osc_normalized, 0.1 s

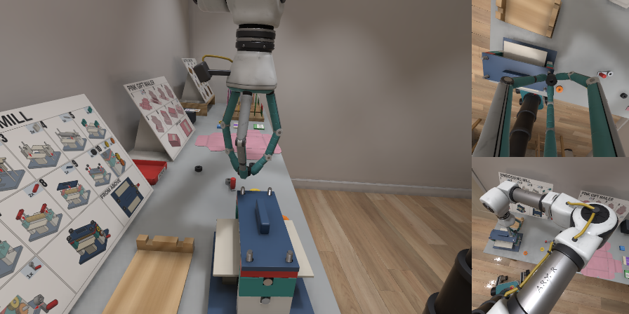R 463 -244 172, 0 0 -100, -57 -82 0, 19, tips 0 -15 199, 16 10 199, -13 8 199. Base. Camera 633 127 364, -34 -86 -38, -93 35 5

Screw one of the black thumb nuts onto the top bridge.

[0.030, 0.081, 0.002, 0.000, 0.000, 0.233, 0.95, 0.000, 0.006, -0.002, -0.009, -0.008, -0.008, 0.012, -0.009, -0.009, 0.000, 0.000, 0.000]
